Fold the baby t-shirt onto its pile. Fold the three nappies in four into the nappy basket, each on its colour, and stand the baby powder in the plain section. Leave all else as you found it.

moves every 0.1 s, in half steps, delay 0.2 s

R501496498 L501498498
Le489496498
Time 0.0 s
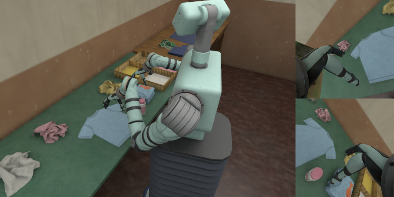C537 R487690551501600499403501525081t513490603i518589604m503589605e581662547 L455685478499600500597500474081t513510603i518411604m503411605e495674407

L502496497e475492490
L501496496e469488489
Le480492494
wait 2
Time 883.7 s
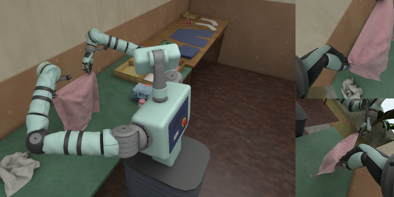C537 R415655524500600500459500409000t512536604i518543606m503539605e490637549 L385655464499600500564500423000t511466605i519457606m504465604e405645379

hold
hold
Lt506468483
hold
hold
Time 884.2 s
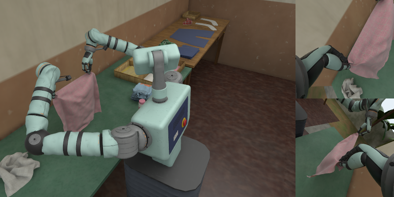C537 R415655523500600500459500409000t512536604i518543606m503539605e490637549 L384655463500600500564500424000t511466605i519457606m504465604e405645379

hold
hold
hold
hold
hold
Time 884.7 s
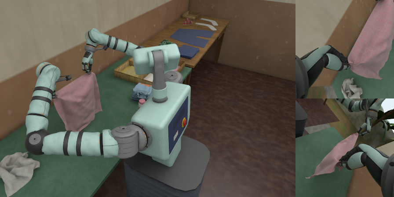C537 R415655523500600500459500409000t512536604i518543606m503539605e490637549 L384655463500600500564500424000t511466605i519457606m504465604e405645379

hold
hold
hold
hold
hold
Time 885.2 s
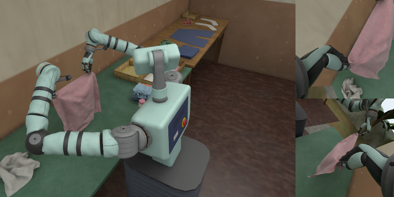C537 R415655523500600500459500409000t512536604i518543606m503539605e490637549 L384655463500600500564500424000t511466605i519457606m504465604e405645379

hold
hold
hold
hold
hold
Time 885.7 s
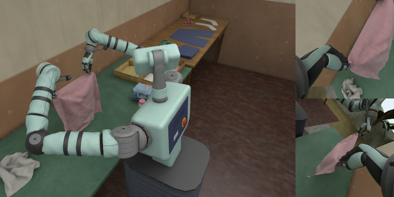C537 R415655523500600500459500409000t512536604i518543606m503539605e490637549 L384655463500600500564500424000t511466605i519457606m504465604e405645379

hold
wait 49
R490500508 L487500505500502500500
R475502519 L468504515
R463510526 L455512520502504501500
R458518527e450510456 L451518522502506501500
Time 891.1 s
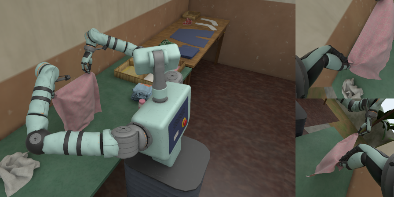C537 R413655524500600500459500409000t512536604i518543606m503539605e489637548 L382655464500600500564500423000t511466605i519457606m504465604e405645380

R465524522e453520458 L459524518
R477532516e465522469 L472530512501504503500
R489544509501502498500 L485542507
R498550503 L497546505
R513546495502500501500 L513544495
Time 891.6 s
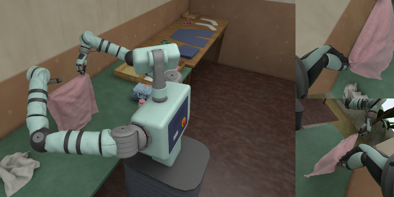C537 R404663530501600500459500409000t512536604i518543606m503539605e479640539 L371663469500600500561500420000t511466605i519457606m504465604e405650386

R530540484 L530540484
R543534476 L543532476
R551530472 L550528473
R552526473 L551528472
R549522475 L548528472
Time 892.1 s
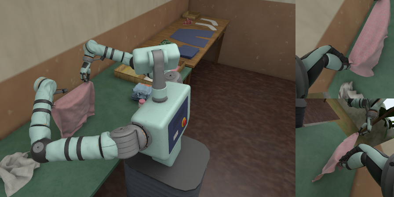C537 R409675527501600501459501409000t512536604i518543606m503539605e485651546 L377675466499600501561501420000t511466605i519457606m504465604e405658380

R549522475 L546524471e506520470
R549522475 L548524472
R549524475 L547524474
R547524474 L547524474
R546528476 L546528476
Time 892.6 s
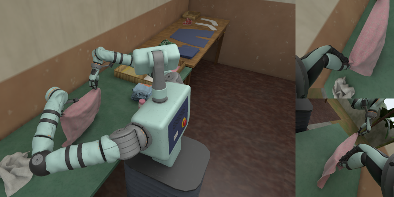C537 R422682520500600501458501409000t512536604i518543606m503539605e497658555 L390683459498600501561502420000t511466605i519457606m504465604e407663370

R545532477 L543530476
R545532477 L541530479
R545532477 L541530479
R545532477 L542532478
R545532477 L544532479
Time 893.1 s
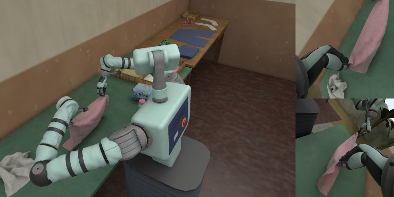C537 R435691514500600501458501409000t512536604i518543606m503539605e507665559 L402691453499600501561501420000t511466605i519457606m504465604e410666362

R543534476 L545532477
R540534477 L543534476e516528480
R542534478 L543534476
R544534479 L543534476
R544536479 L543534476
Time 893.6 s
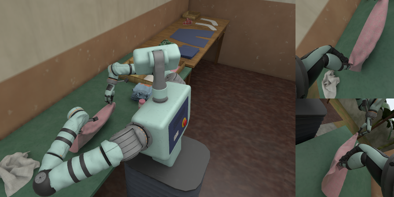C537 R446701508500600501458501409000t512536604i518543606m503539605e517670561 L413701447499600501561501420000t511466605i519457606m504465604e414672356

R542534478 L544530482500502500500e520544489
R532526481 L543520498502508501500e557640527
R522516486 L523514491500502500500e613712558
R512506493 L502512482498494499500e603650548
hold
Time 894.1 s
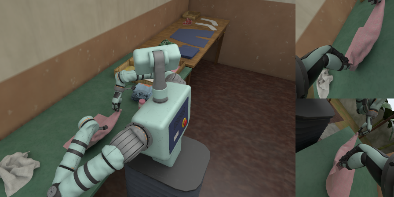C537 R456710503501600500458501409000t512536604i518543606m503539605e525676561 L424709443499600502558502418000t511466605i519457606m504465604e422689355

hold
hold
hold
hold
hold
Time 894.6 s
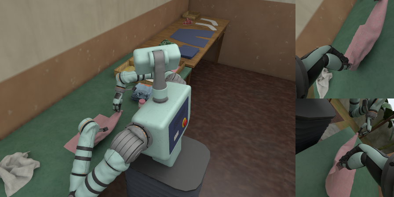C537 R457711502501600500459501409000t512536604i518543606m503539605e526676561 L424711441499600501560501420000t511466605i519457606m504465604e434708360

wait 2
R501500498 L501498498
R499508502 L497508501500502500500
R497520505 L494520505500506500500e521518502
R492528509 L489528509500510500500e525522503
R485532511 L482532512500510500500e521518505
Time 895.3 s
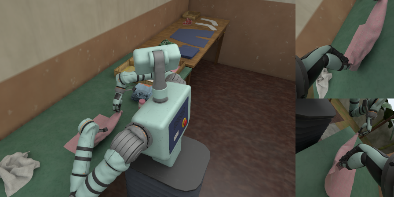C537 R456713503501600500459501409000t512536604i518543606m503539605e526677561 L423712442499600501559501419000t511466605i519457606m504465604e435708360

R477530513 L475530515500508500500e514512507
R473524515 L470526516500506500500e506506509
R467520516 L467522516500506500500e502504511
R463520518 L464520517
R463520518 L462518517501504503500
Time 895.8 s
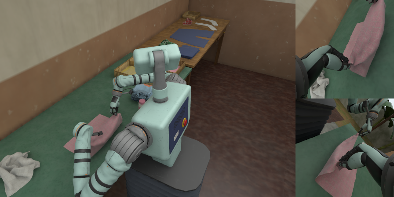C537 R450721507501600500459501409000t512536604i518543606m503539605e524682559 L417721446500600500553500415000t511466605i519457606m504465604e440712362

R463520518 L463520518
R463520518 L465520520502502501500
R465518520 L466520521
R466518521 L466520521
R468518519 L466518518
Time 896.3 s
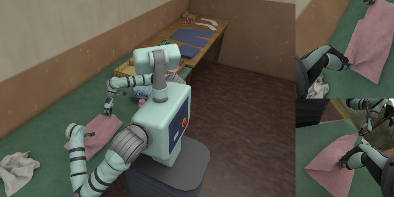C537 R439728512501600500459501409000t512536604i518543606m503539605e517685555 L406727452500600500550500413000t511466605i519457606m504465604e438713366

R468518519 L466516518
R466518518 L466518518
R466518518 L466518518
R465518520 L467516516500498500500
R462518520 L463516518499496502500
